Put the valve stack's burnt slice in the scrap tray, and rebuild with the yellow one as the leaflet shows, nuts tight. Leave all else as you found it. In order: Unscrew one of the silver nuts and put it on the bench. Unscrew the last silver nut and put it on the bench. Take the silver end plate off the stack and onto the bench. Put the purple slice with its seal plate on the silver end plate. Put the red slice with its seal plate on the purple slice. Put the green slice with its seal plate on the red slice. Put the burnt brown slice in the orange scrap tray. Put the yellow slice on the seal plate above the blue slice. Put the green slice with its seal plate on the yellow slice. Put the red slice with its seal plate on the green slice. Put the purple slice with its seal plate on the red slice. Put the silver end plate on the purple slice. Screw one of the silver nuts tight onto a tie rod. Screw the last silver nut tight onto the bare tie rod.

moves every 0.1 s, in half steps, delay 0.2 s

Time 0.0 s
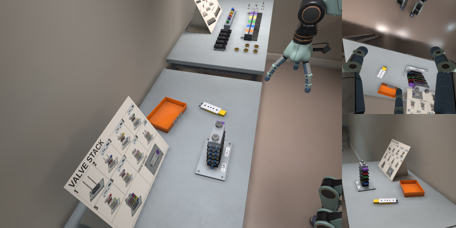C543 R596643444499600501443500418142t500418647i571541647m429541647e671552408

hold
B503500501
B510501504
B520503509
B531504513
B540505517
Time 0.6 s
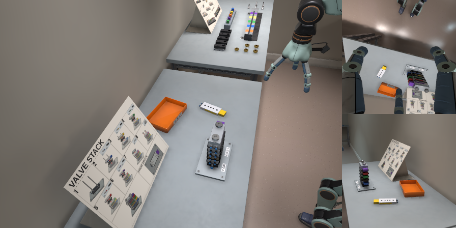C543 R593643444499600501444500417142t500418647i571541647m429541647e667552410

B549507520
B555508523
B560508525
B563509527
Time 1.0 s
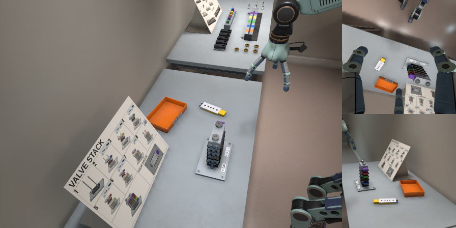C543 R571643447499600501449500414142t500418647i571541647m429541647e648552417

B565510528
B568510528
B566509527
B564509527
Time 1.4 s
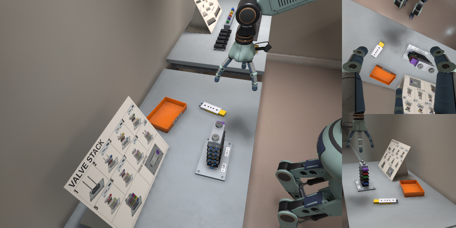C543 R541643449499600501457500410142t500418647i571541647m429541647e620552425

B560509526
B555508523
B547506520
B540505517
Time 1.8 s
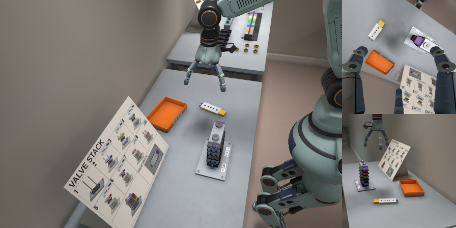C543 R513643448499600500464500407142t500418647i571541647m429541647e594552431

B531504513
B521503509
B510501505
hold
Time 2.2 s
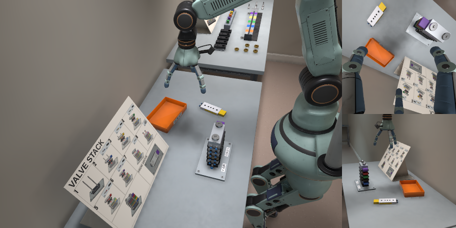C543 R498644447499600500467500405142t500418647i571541647m429541647e580552433

hold
hold
hold
hold
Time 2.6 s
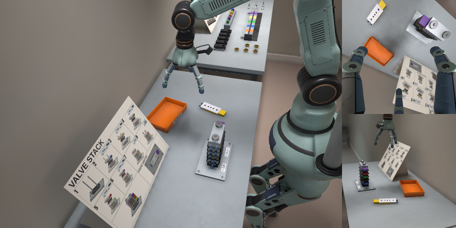C543 R499643447499600500468500405142t500418647i571541647m429541647e580552433

hold
hold
R503502497500512500500t500507500i494497500m506497500
R506506494500526500500t500512500i490494500m510494500
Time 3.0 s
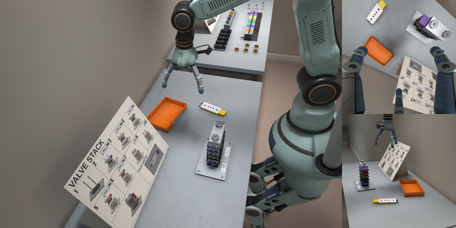C543 R499643447499600500468500405142t500418647i571541647m429541647e580552433

R512510490500546500500t500511500i490494500m510494500
R516512485500564500500t500509499i491495499m509495499
R519512481500576500500t500506500i491495500m509495500
R522516480500584500500t500505500i490495500m510495500
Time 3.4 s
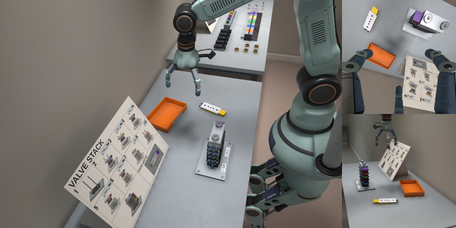C543 R501645444499600500439500421120t500431647i559534647m441534647e581552432

R522518480500588500500t500505500i490494500m510494500
R522516480501588498500t500507500i490494500m510494500
R520516480501588498500t500508500i490494500m510494500
R522516480500588500500t500508500i490494500m510494500
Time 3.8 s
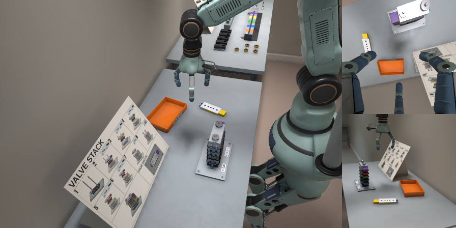C543 R505649440500600501404500473097t500439647i547527647m453527647e584551431

R522516480500588500500t500508500i490494500m510494500
R522516480500588500500t500508500i490494500m510494500
R522518480500588500500t500509500i489494500m511494500
R522516480500588500500t500511500i489494500m511494500
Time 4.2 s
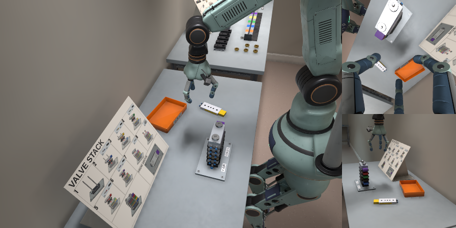C543 R510652436500600501407500538072t500449647i535520647m465520647e586550430

R522516480500586500500t500512500i490494500m510494500
R522516480500588500500t500512500i495497500m505497500
R522516480500588500500t500512500i497498500m503498500
R522516480500586500500t500503499i498499499m502499499
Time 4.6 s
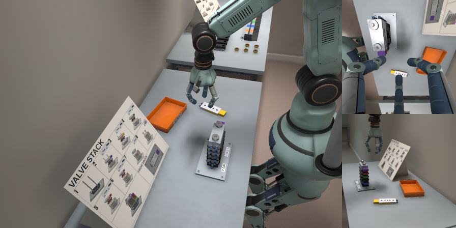C543 R515656431500600500450500587046t500463647i524514647m476514647e589549430

R522518480500588500500t500510496i485491493m515491493
R522516480500588500500t500505500i499500500m501500500
R522516480502588501500t500510498i490494496m510494496
R522518480500588500500t500518493i481489489m519489489
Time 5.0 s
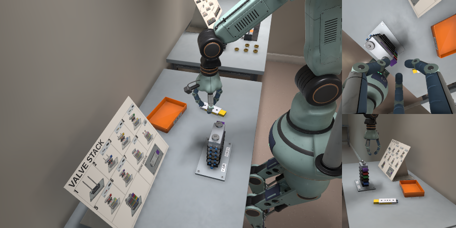C543 R519660427500600500513500599026t500474645i516509644m484509644e591549429

R520516480500588500500t500499501i506503502m494503502
R522516480500588500500
R520516480500582500500
R516512485500568500500
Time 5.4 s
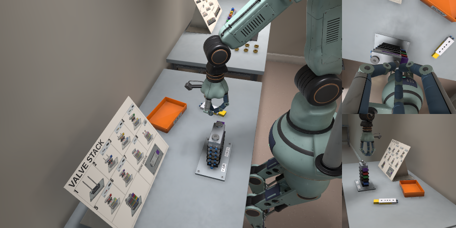C543 R524664422500600500571500570023t500478645i516509644m484509644e592548429

R512508490500550500500
R509506493500532500500
R505504498500516500500
hold
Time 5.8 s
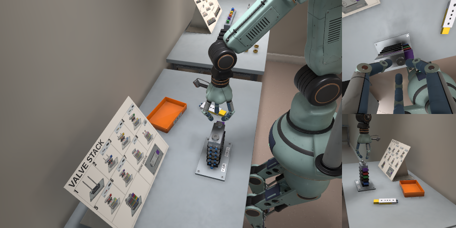C543 R527666420500600500593500537036t500474646i522513646m478512646e593548429

R500500500
hold
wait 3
R504512501
R508526501
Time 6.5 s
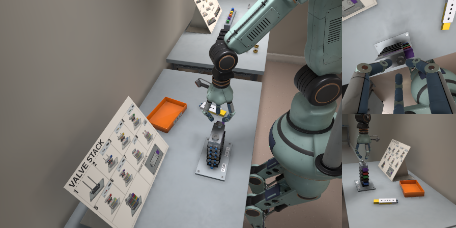C543 R527666420500600500593500535036t500474646i523513646m477513646e593548429

R508536501
R508538501
R506534502501500498500
R502524501
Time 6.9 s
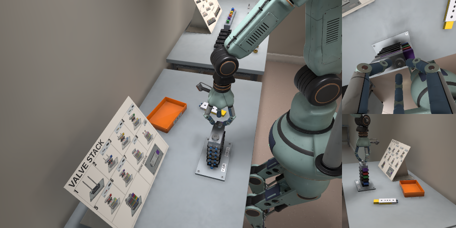C543 R529673420500600500593500536036t500474646i523513646m477513646e589549428

R500514500
hold
hold
hold
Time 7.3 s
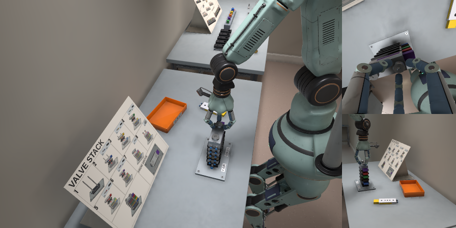C543 R529676420501600500593499536036t500474646i523513646m477513646e586550428

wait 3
R500500500500498500500t500504500i496498500m504498500
R500500500500494500500
R500500500500492500500t500504500i496498500m504498500
R500500500500488500500t500504500i496498500m504498500
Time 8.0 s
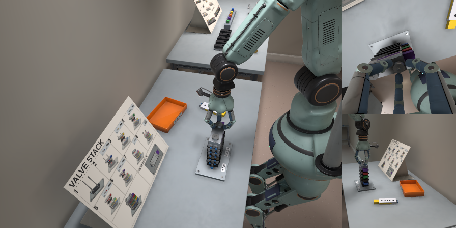C543 R529676420501600500593499537030t500477646i520511647m480511647e586550428

R500500500500476500500t500504500i496498500m504498500
R500500500500462500500t500499500i496498500m504498500
R502500501500438500500t500503499i496497498m504498498
R502500501500416500500t500509496i490493494m510494494
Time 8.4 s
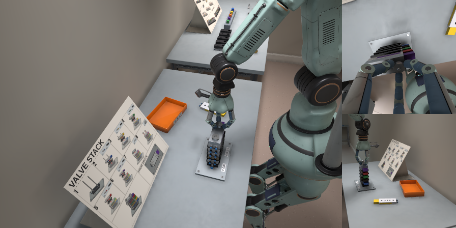C543 R529676420501600500585499553025t500479647i517510647m482510647e586550428

R500500500500400500500t500515494i485489491m515491491
R498500499500388500500t500515493i485487490m516492491
R498498499498384499500t500512494i489487492m513495493
R500498500498380499500t500509496i492488494m511497495
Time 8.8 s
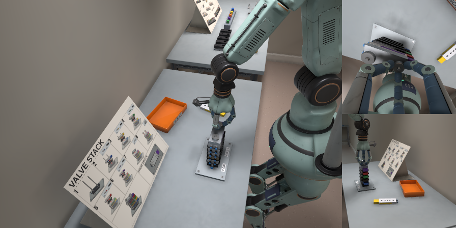C543 R529676420500600501529499596021t500480646i515512646m484507646e586550428

R500498500500382500500t500510495i490487493m512495494
R501498498500384500500t500512494i488486491m514494493
R501498498498382499500t500514494i486485490m515493492
R501498498498382499500t500513494i486484490m515492492
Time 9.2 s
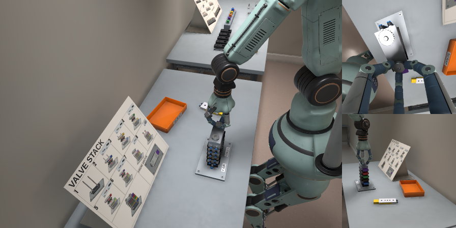C543 R529676420499600501444498583022t500481646i516511646m485509646e587549428

R501498498500380500500
R501498498500382500500
R503498499501382498500
R503498499501384498500
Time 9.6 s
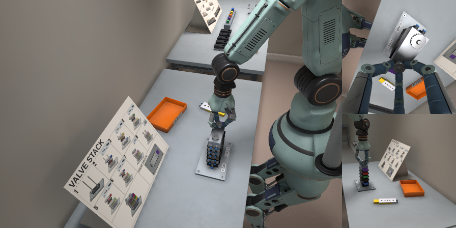C543 R529676420498600501400498509021t500481646i516511646m485509646e587549428

R503498499501382498500
R503498499500382500500i487483490
R504498499498384499500
R504498499499384497500
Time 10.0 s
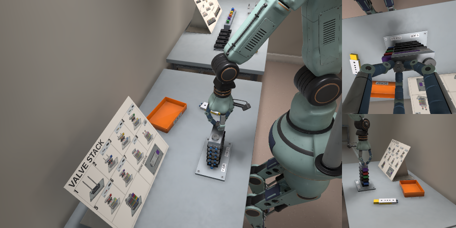C543 R528676420498600500430499429021t500481646i516511646m485509646e587549428

R504498499501382498500
R504498501500382500500
R504498501500382500500
R504498501501382498500
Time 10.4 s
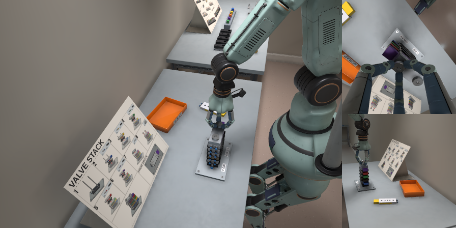C543 R528676420499600499510499400021t500481646i516510646m485509645e587549428

R503498503501382498500m513492493
R503498503500382500500
R501498503500382500500
R501498503500392500500
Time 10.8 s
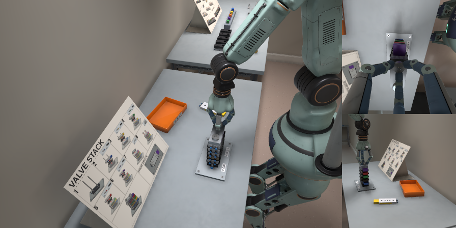C543 R529676420500600500589500454021t500480646i516510646m485509646e587550428

R501498503500430500500
hold
R499498504500496500500
hold
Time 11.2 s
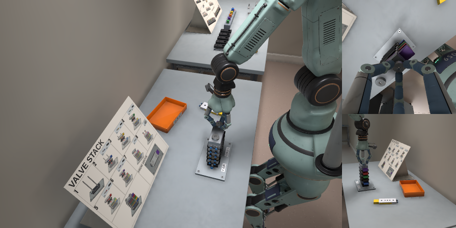C543 R529676420500600500600500494021t500480646i517509646m485508645e587550428

hold
R499500502500500500500i486483490m512493494
hold
hold
hold
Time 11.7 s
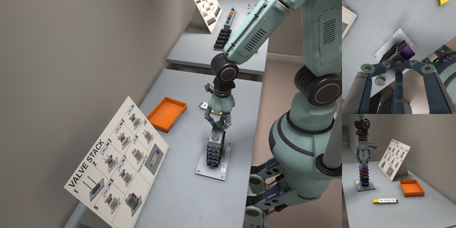C543 R529676420500600500600500495021t500480646i517509646m485508646e587550428

R500500500500500500500
hold
hold
hold
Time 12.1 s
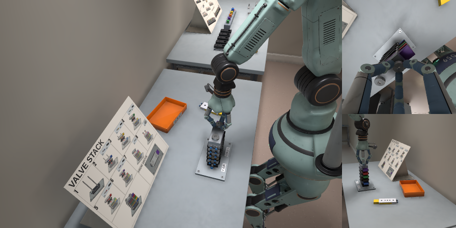C543 R529676420500600500600500496021t500480646i517509646m486508645e587550428

R499500502500502500500i485486490m510494495
R499500502500514500500t500507497i493492496m505497498
R499498504500530500500t500499500i501500500m499500500
R499498504500566500500t500498500i502501500m498501500
R499500502500600500500t500496500i504502500m497501500
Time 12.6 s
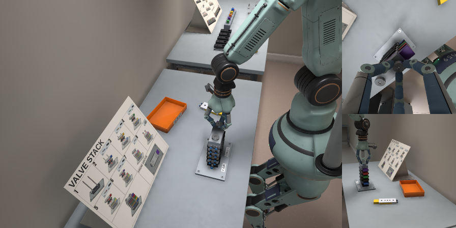C543 R529676420500600500599500488022t500479646i517509646m486509646e587549428

R500500500500616500500
R500500500502618501500t500499500m499500499
R500500500502620501500m499500499
R500500500500620500500
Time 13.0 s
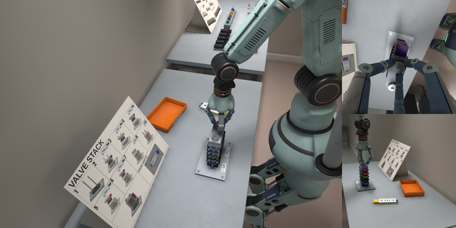C543 R529676420500600499566500425030t500475646i521511646m482511646e587549428

R500500500500616500500
R500500500500618500500t500499500i501501500m498501500
R500500500500618500500
R500500500500618500500
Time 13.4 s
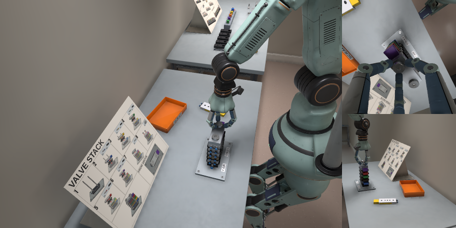C543 R529676420499600500484500401031t500476646i521511647m481511645e587549428

R500500500500620500500m499501501
R500502500500620500500i500501500m499501501
R500502500500618500500m499501501
R500500500500620500500
